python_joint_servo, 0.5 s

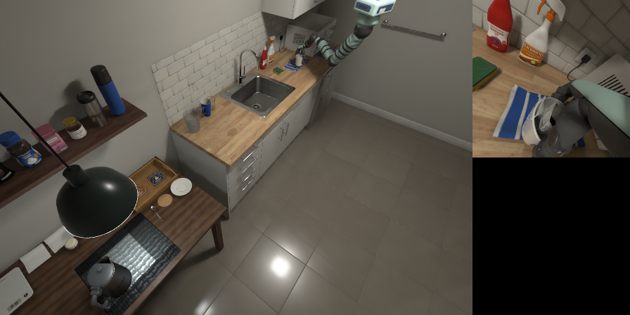R joints 14 26 84 -36 -74 21, 599 -61 283, -6 0 -100, 100 5 -6, 79, tips 15 -3 125, 24 90 126, 5 93 126, -14 87 122, -36 85 110. Torso joints 533. Base. Camera -1041 1585 1397, 56 -31 -77, -49 -87 -1
arm.servo_j([0.252, 0.453, 1.462, -0.637, -1.293, 0.367])
arm.gripper.move(0.079)
arm.move_thumb(0.015, -0.003, 0.125)
arm.move_index(0.024, 0.090, 0.126)
arm.move_middle(0.005, 0.093, 0.126)
arm.move_ring(-0.014, 0.087, 0.122)
arm.move_little(-0.036, 0.085, 0.110)
torso.move(0.533)
base.move(0.000, 0.000, 0.000)

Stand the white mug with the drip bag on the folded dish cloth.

arm.servo_j([0.249, 0.453, 1.467, -0.636, -1.297, 0.368])
arm.gripper.move(0.064)
arm.move_thumb(0.016, 0.024, 0.126)
arm.move_index(0.023, 0.070, 0.125)
arm.move_middle(0.005, 0.082, 0.125)
arm.move_ring(-0.014, 0.082, 0.122)
arm.move_little(-0.037, 0.087, 0.109)
base.move(0.047, -0.057, -0.053)
